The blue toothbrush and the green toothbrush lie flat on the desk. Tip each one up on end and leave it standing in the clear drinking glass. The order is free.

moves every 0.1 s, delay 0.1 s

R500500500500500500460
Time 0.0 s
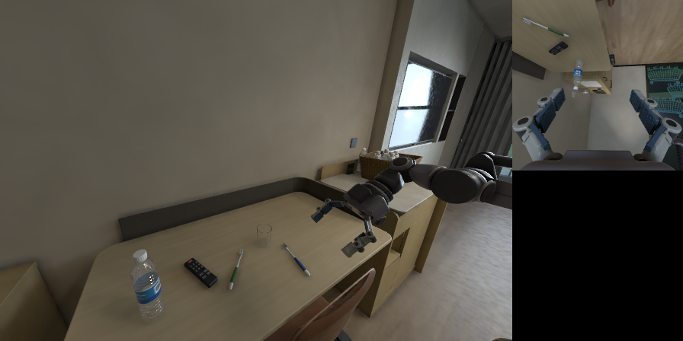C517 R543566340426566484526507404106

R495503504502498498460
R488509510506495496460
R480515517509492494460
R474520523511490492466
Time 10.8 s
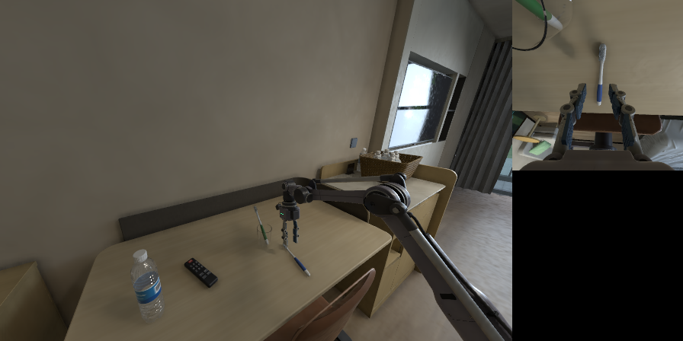C517 R539628410507596472591505541040

R505522496498501495500
R502512499
R500504500
hold
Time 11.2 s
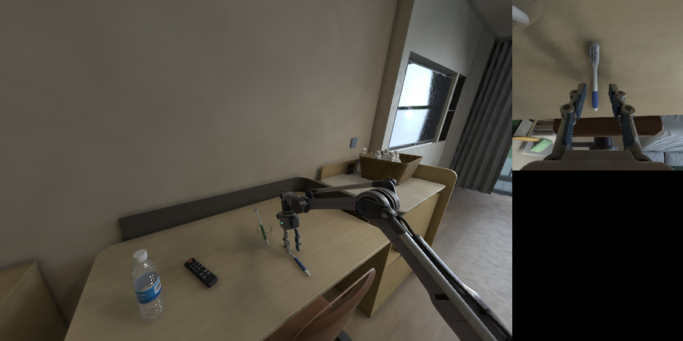C517 R541635408513594469592500540040

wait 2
R499502500
R497504500
R497505499
R498505499
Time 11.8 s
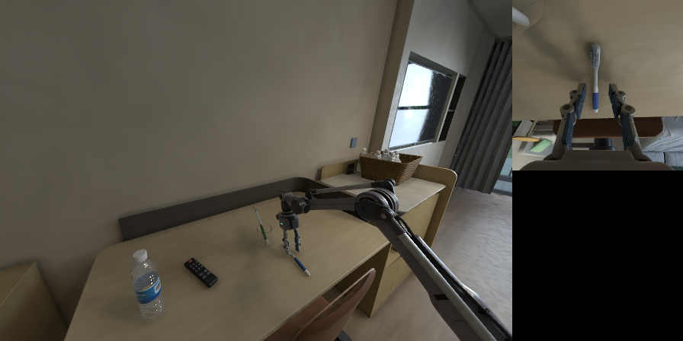C517 R540636409513594469592500540040

R498505500
R499506500
R500506500
R500506500
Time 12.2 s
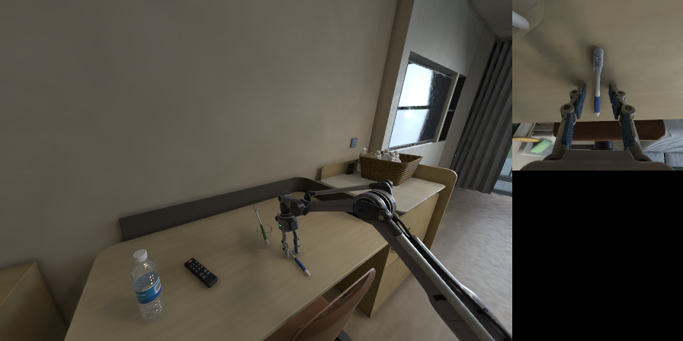C517 R539639408513594469592500540040

R500500500
hold
hold
hold
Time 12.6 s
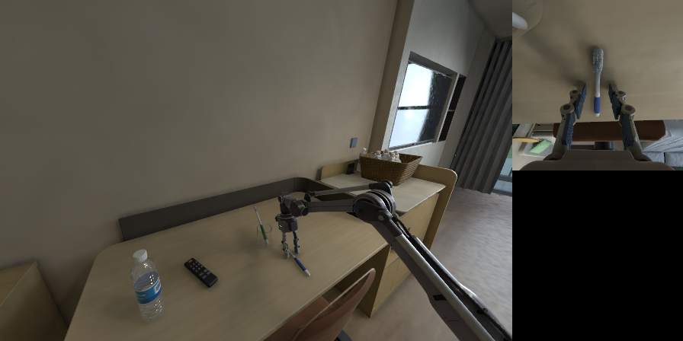C517 R539639408514594469592500540040

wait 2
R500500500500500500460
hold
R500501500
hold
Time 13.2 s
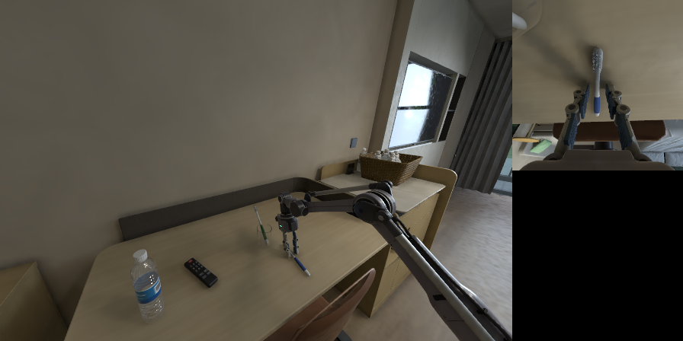C517 R539639408514594469592500540018

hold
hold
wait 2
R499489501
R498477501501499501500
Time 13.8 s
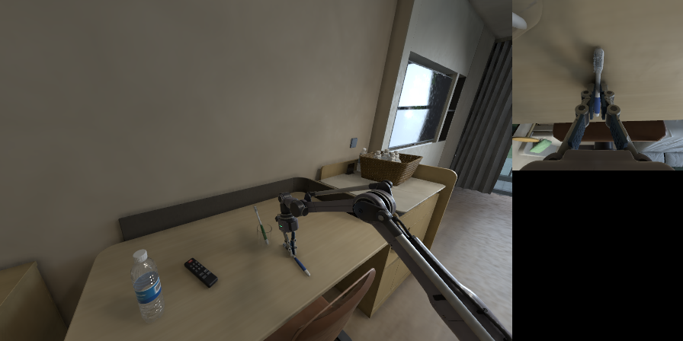C517 R539639408513594469592500540008

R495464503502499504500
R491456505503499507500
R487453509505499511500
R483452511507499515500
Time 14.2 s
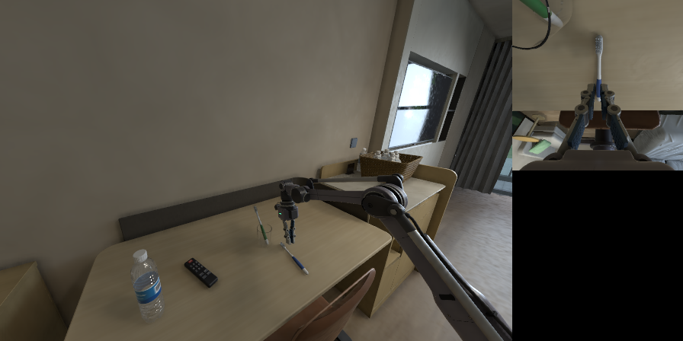C517 R537622410507596473591505542009

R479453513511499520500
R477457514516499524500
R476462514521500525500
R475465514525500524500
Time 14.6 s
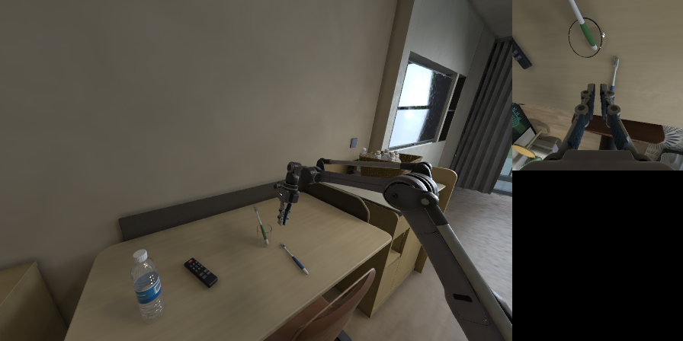C517 R527603416478597491585524546009

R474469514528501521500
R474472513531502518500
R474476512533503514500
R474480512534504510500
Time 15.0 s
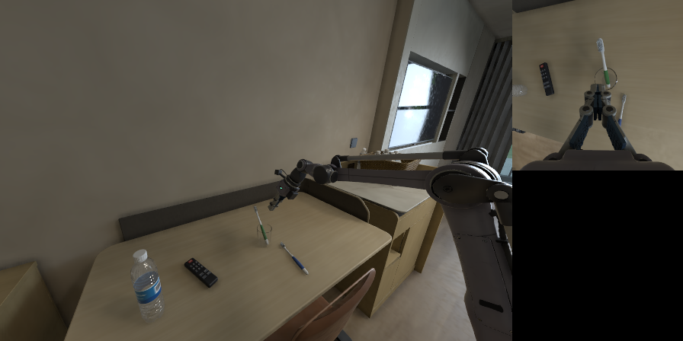C517 R516590421451582530578526556000

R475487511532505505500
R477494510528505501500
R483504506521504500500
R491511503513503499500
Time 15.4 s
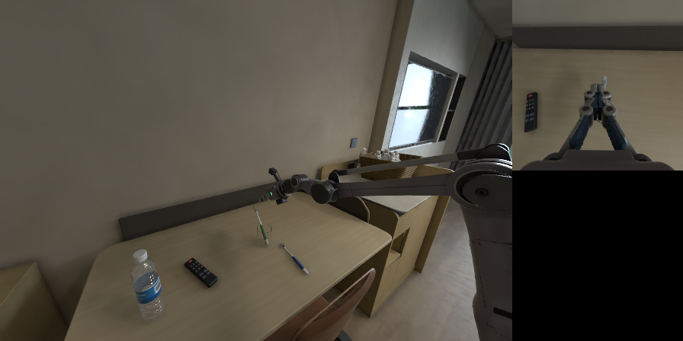C517 R506585426449558564581505559000

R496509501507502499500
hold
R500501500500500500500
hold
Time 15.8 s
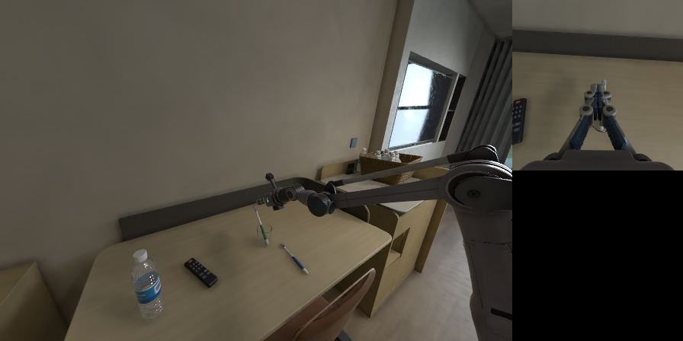C517 R504588426451552570582499557000

hold
R507506497494501497540
R515512492487501493500
R523519487481501490500
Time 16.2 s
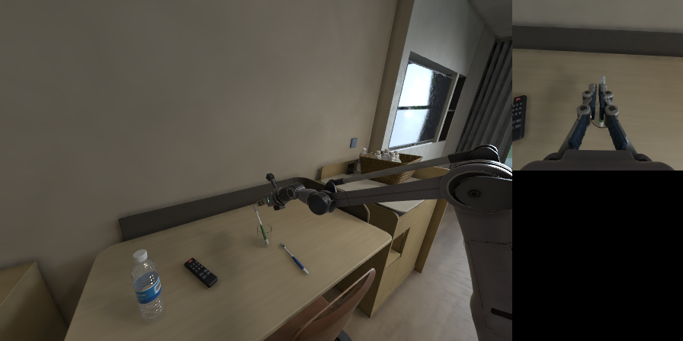C517 R505589426453555568582500557004

R529525484477502488500
R533529482475503487500
R535531480475504486500
R535534480474504485500
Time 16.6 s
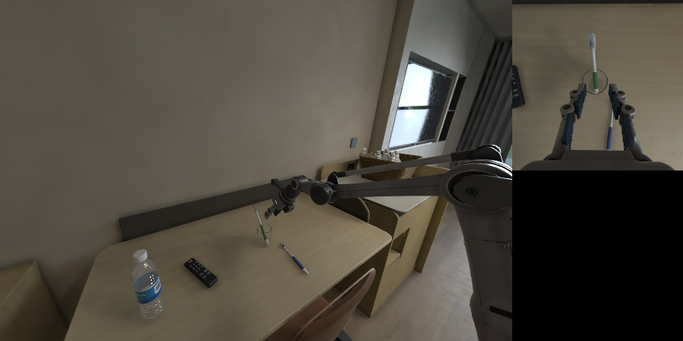C517 R519601418469584544585504553040

R533537481474504485500
R530540484477503485500
R527543485479503486500
R521543489483503489500
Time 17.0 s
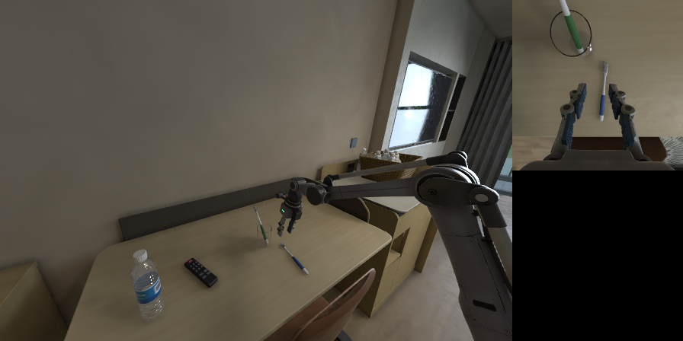C517 R533617411491599513588502547040

R514541493488502492500
R508534496493501495500
R503525498497501497500
R501514499
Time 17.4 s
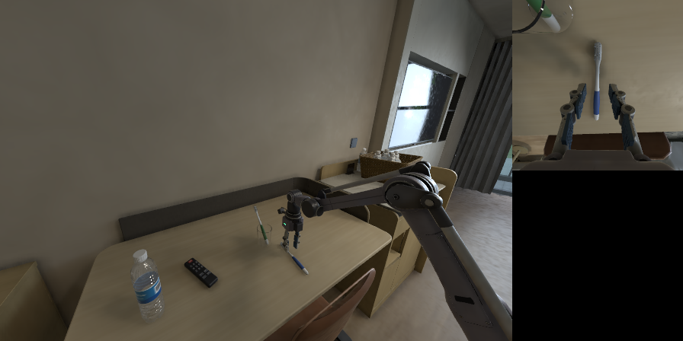C517 R539633408501600498590500544040

hold
hold
hold
R499501501
R499503501499500500500
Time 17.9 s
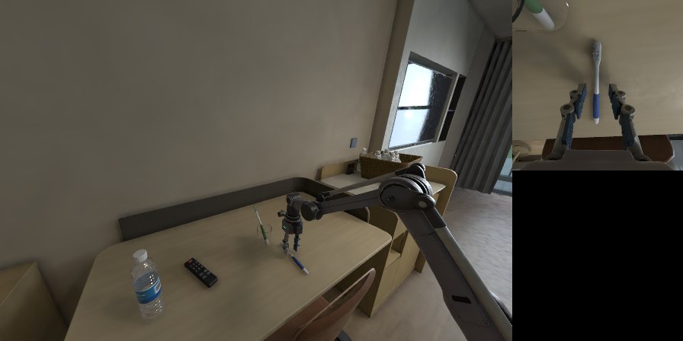C517 R539636408502600497590500544040

R498505501
R499505501
R499505501
R500506501
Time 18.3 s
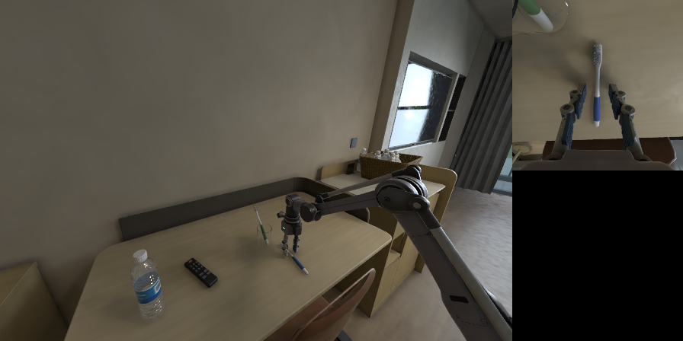C517 R538638408502600496590500543040

R500506500
R500506500
R500506500
R500500500
